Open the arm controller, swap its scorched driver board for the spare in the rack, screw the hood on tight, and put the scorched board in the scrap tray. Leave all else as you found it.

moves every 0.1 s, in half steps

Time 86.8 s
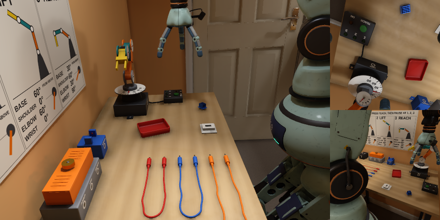C526 R511551479500600500487500401142t500418647i571541647m429541647e577447442

hold
B500501500
B500505502
B501510504
B501515505
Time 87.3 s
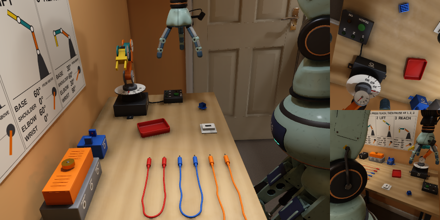C526 R510551478500600500487500401142t500418647i571541647m429541647e577447439

B502520506
B502524508
B502528510
B502531511
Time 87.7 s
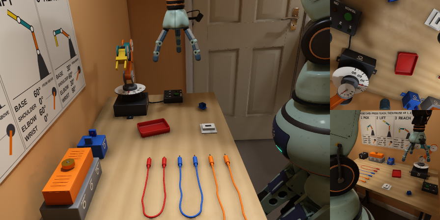C526 R507551466500600500489500401142t500418647i571541647m429541647e574447429

B502533511
B502534512
B502536513
B503537513
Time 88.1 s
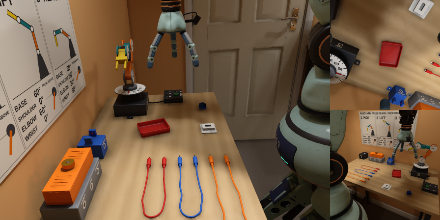C526 R503551446500600500493500400142t500418647i571541647m429541647e572447413

B503536512
B502535512
B502534512
B502531511
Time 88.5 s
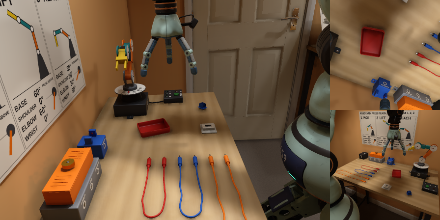C526 R499551427500600500497500400142t500418647i571541647m429541647e569447396

B502528509
B502524508
B502520507
B501516506
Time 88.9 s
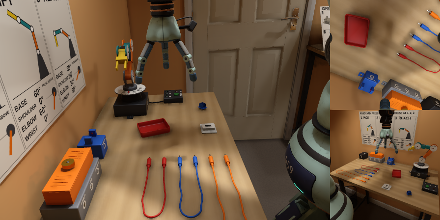C526 R497551413500600500500500400142t500418647i571541647m429541647e568447385

B500512504
B500507502
hold
hold
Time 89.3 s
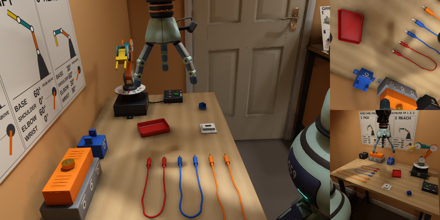C526 R497551409500600500500500400142t500418647i571541647m429541647e568447381

hold
hold
hold
hold
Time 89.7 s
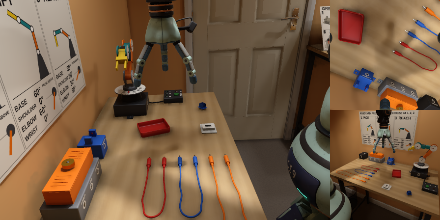C526 R497551409500600500500500400142t500418647i571541647m429541647e568447381

hold
hold
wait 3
R492500488500502500500t500503500i497498500m503498500
R485500474500506500500t500512500i490494500m510494500
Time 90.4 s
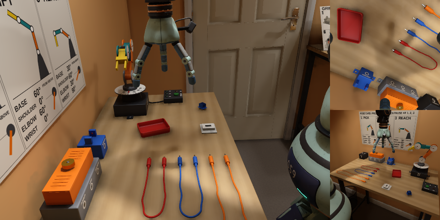C526 R496551408500600500500500400142t500419647i570540647m430540647e568447381

R478502461500508500500i490494500m510494500
R470502449500512500500t500510499i491495499m509495499
R460504436500516500500t500507499i491495499m509495499
R450506428500516500500t500506500i490495500m510495500
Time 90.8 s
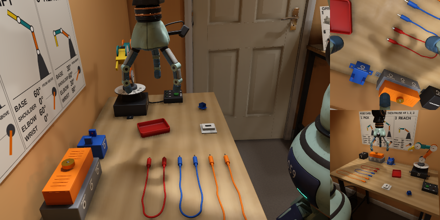C526 R489552395500600501489501401113t500434646i556532646m444532646e564448379

R444510427500516500500t500505500i489494500m511494500
R441512430498518502500t500506500i489494500m511494500
R436514433498518502500t500507500i490494500m510494500
R434516435500518502500t500508500i490494500m510494500
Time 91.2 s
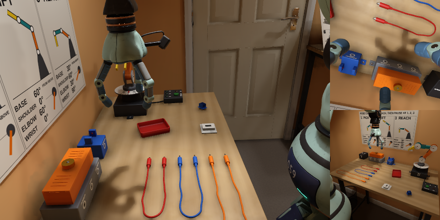C526 R475555380501600501476501403089t500442646i543525647m457525647e554453376

R431520438500518502500t500509500i490494500m510494500
R431522440498518502500t500509500i490494500m510494500
R430526446498518502500t500509500i491494500m509494500
R430528454500516502500t500512500i496497500m504497500
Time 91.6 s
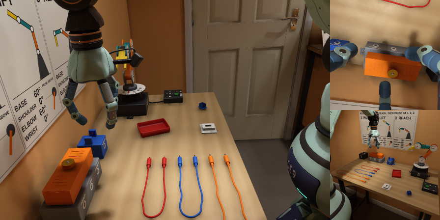C526 R460560367500600500463501407065t500453646i532518647m468518647e541462372

R432536465500516502500t500512500i496498500m504498500
R436542472500516502500t500511500
R448538483500512502500t500508498i486492496m514492496
R459530491500510502500t500504500i499500500m501500500
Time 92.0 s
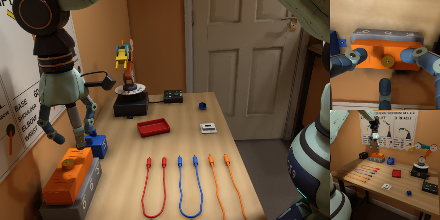C526 R447568361501600501453501412044t500466646i525514645m475514645e529474369

R471522494500508502500t500510498i489493496m511493496
R482514496t500500501i506503502m494503502
R492506498t500498501
hold
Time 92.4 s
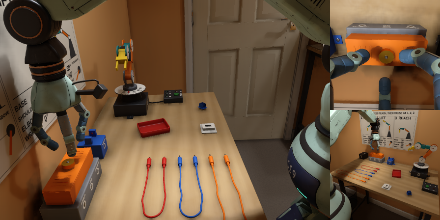C526 R444571360500600500451500413048t500467646i527516646m473516646e525479368

hold
Ri501501500m499501500
R500500500500502500500t500504500i497498500m503498500
R498500500498508500500t500508497i489494496m511494496
R498502500498514500500t500503500i497498500m503498500
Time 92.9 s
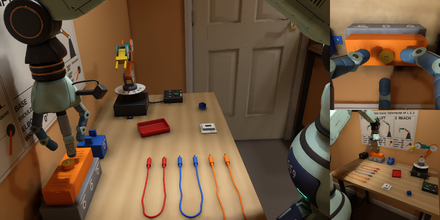C526 R444571360500600500448500414043t500470646i526515646m474515646e525479368

R500504502500522500500t500510497i488493495m512493495
R500504500500528500500t500497501i502501501m498501501
R500504500500532500500t500498501i503502501m497502501
R500504500500532500500t500495502
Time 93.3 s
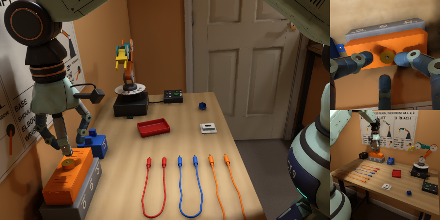C526 R444572360500600500432500426036t500472646i522512645m478512645e525479368

R500506500500532500500
R498506500500532500500i502501501m498501501
R498506500500530500500
R500508500500530500500
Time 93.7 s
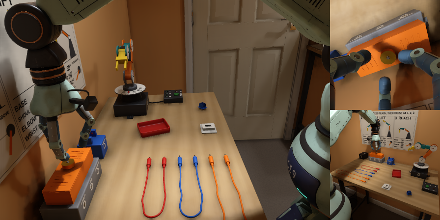C526 R443573360500600500417500445043t500470647i525514647m475514647e524480368

R500508500500532500500
R498508500500532500500
R496506499500530500500
R494506499500532500500
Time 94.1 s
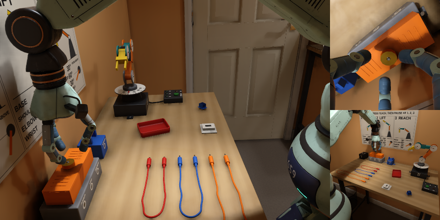C526 R443574360500600500407500463043t500470647i526515647m474515647e524481368

R494508499500532500500
R494508499500530500500
R494506501500532500500
R494504501500532500500
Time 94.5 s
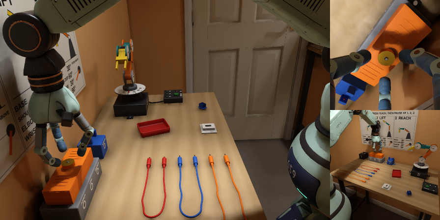C526 R442576360500600500400500490043t500470647i526515647m474515647e522483368

R496504501500528500500
R496504499500524500500
R498504500500520502500
R500502500500514502500
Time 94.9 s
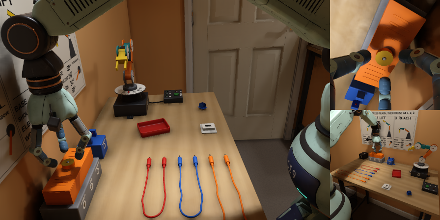C526 R441577360500600500400500509043t500470647i526515647m474515647e522483368

R500500500500508500500
R500500500
hold
hold
R502502500
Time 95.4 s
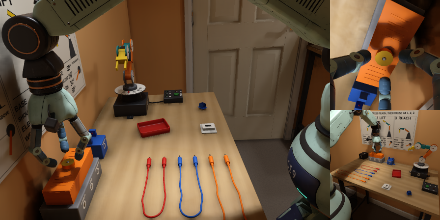C526 R441577360500600500401500513043t500470647i526515647m474515647e522483368

R502506500
R502510500
R502512500
R500512500
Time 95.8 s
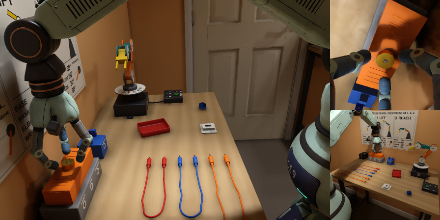C526 R441578360500600500401500513043t500470647i526515647m474515647e522484368

R500512500
R500512500
R500510500
R498508500
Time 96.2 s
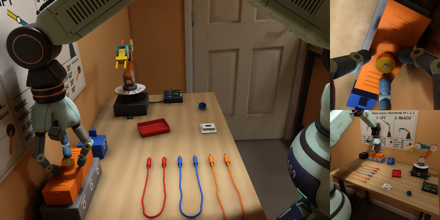C526 R441581360500600500401500513043t500470647i526515647m474515647e521485368

R500506500
R500504500
R500506500
hold
R500500498
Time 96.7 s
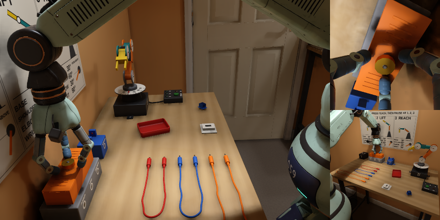C526 R441582360499600500401499513043t500470647i526514647m474514646e521485368

hold
R500500500
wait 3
R498498498t500505500i495498500m505498500
Rt500511500i490495500m510495500
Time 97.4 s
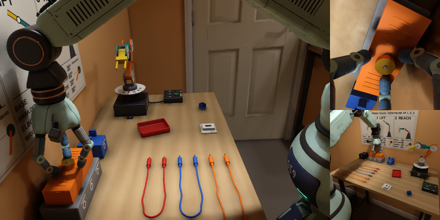C526 R441582360500600500401500513043t500470647i526515647m474515647e521485368

Rt500504499i495497498m505497498
Rt500512495i484491493m516491493
Rt500503499i496498499m504498499
Rt500512496i486492494m513492494
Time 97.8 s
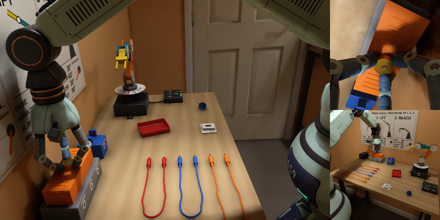C526 R441582360500600500401500513023t500479646i517510645m484510645e521485368

Rt500520490i476486485m523486485
Rt500525486i471483479m529483479
hold
Rt500523487m528484480
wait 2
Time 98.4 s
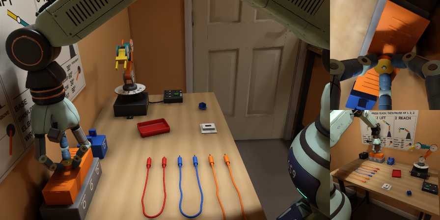C526 R441582360500600500401500513020t500481645i515509645m485509645e521485368

R500500502500496500500
R498500502500492500500
R498502502500490500500
R500502502500488500500
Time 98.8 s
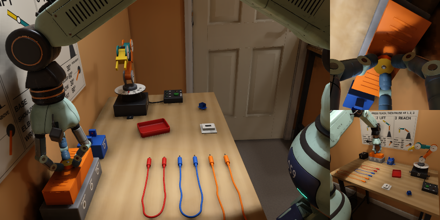C526 R441582360500600500400500509020t500481645i515509645m485509645e521485368

R500502500500484500500
R500502500500484500500
R500502500500484500500t500521489i477483483m523484484
R500502500500484500500t500524487i474481480m525483481
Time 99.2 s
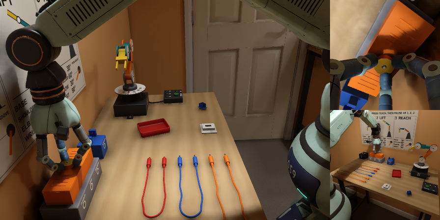C526 R441582360500600500400500497019t500481645i514510645m486509644e521485368

R500502500500484500500
R500502500500484500500
R500502500500486500500i475481480
R500502500500486500500
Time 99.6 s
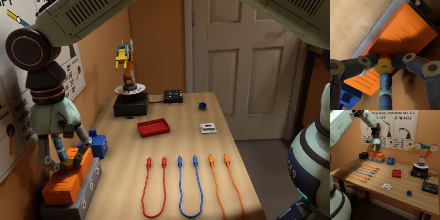C526 R441582360500600500401500486019t500481645i514510645m486509644e521485368

R500502502500488500500
R500502502500490500500
hold
hold
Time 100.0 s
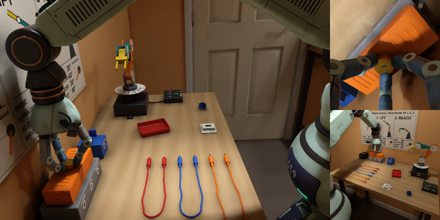C526 R441582360500600500403500478019t500481645i514510645m486509644e521485368

Rt500521489i476484483m523485483
R500502500t500516492i481487488m518488488
Rt500513494i485490491m514490492
Rt500511496i488491494m511492494
R500500500t500509496i490493494m509493495
Rt500508497i492493496m508494496
Rt500508497i493494496m507495496
Rt500504498i497496498m503497498
Rt500505498i496496498
hold
Rt500505499
hold
hold
hold
R498500500t500506497i495496497m505496498
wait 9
R500500500
hold
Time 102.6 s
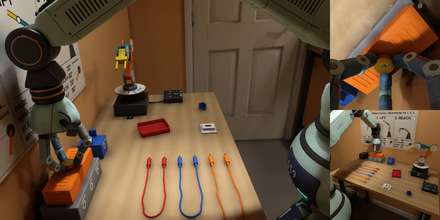C526 R441582360500600500402500478022t500479646i516510645m485510645e521485368

hold
R500500500500494500500
R500500500500486500500
R500500500500482500500
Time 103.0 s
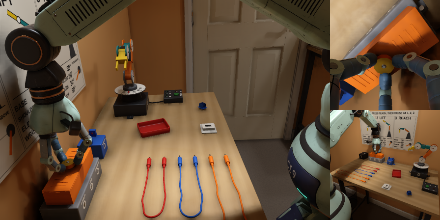C526 R441582360500600500404500471022t500479646i515510645m485510645e521485368

R500500500500480500500
R500500500500480500500
R500500500500480500500
R500500500500480500500
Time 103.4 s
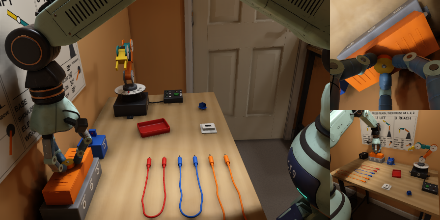C526 R441582360500600500410500457022t500479646i515511645m485510645e521485368

R500500500500478500500
R500500500500480500500
R500500500500484500500
hold
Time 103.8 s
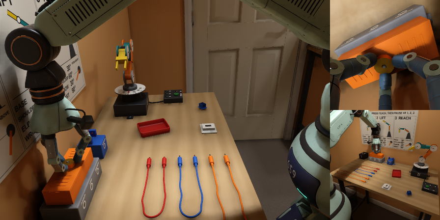C526 R441582360500600500416500446022t500479646i515511645m485510645e521485368

hold
Rt500504498i497496498m504498498
Rt500501500i499499500m501499500
Rt500499500i501501500m499500500
Rt500497500i503502500m497501500
Rt500496500i504502500m496502500
hold
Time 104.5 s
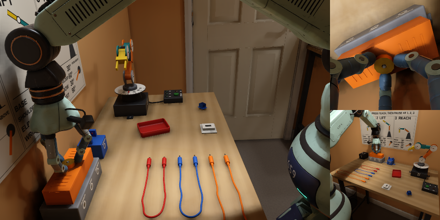C526 R441582360500600500416500446026t500477646i517512645m483510645e521485368

Ri503501500m496502500
Rt500498500i503501501m496502501
hold
Ri502500501
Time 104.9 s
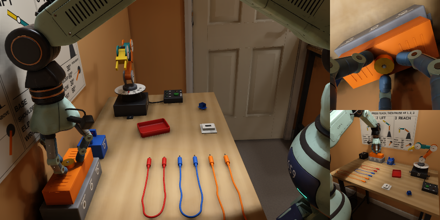C526 R441582360500600500416500446036t500473646i522513646m478513646e521485368

hold
Ri501500500m499500500
Ri501500500
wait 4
R500500502500542500500t500501500i497498499m502499499
R500500502500582500500t500506498i492495497m508495497
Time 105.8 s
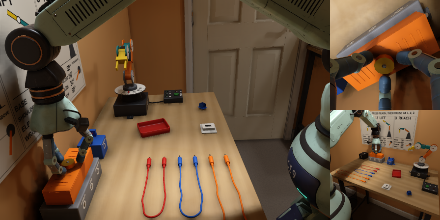C526 R441582360500600500406500465035t500474646i522512646m478513646e521485368

R500500500500598500500t500502499i497498499m503498499
R500500500500598500500t500506498i492496497m508496497
R500500500500600500500t500498502i504503502m496502502
R500500500500592500500
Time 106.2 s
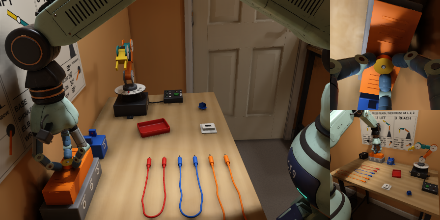C526 R441582360500600500405500530025t500478645i517510645m483510644e521485368

R502502500500556500500t500496502i506503503m494503503
Rt500499500i503501501
R500500500500502500500i501500500m499501500
hold
Rt500505500i495497500m505497500
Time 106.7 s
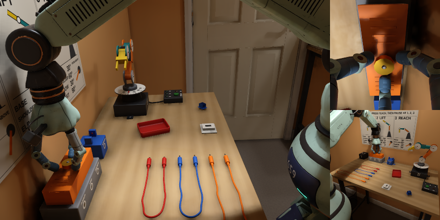C526 R441582360500600500415500552035t500475646i522513647m478513647e521485368

hold
Rt500505500
Rt500501500
Rt500504498i495497497m505497497
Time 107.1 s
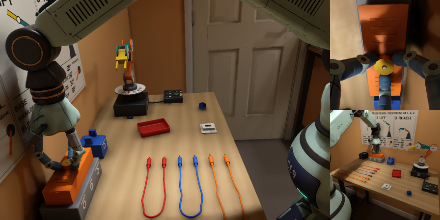C526 R441582360500600500415500552025t500479647i518510647m482511647e521485368

Rt500507497i491495495m509495495
R500500500500478500500t500506497i493497496m507496496
R498500500500440500500t500507497i493496497m508496496
R498500500500414500500t500508497i492495496m509495496
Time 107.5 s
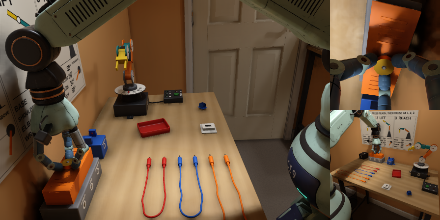C526 R441582360500600500406500533022t500480646i515510645m483509646e521485368

R500498500500408500500t500509496i491493495m511495494
R500498502500406500500t500510496i490493495m513494494
R500500502500404500500t500511495i488492493m514493493
R500498500500426500500t500512495i487491493m514493493
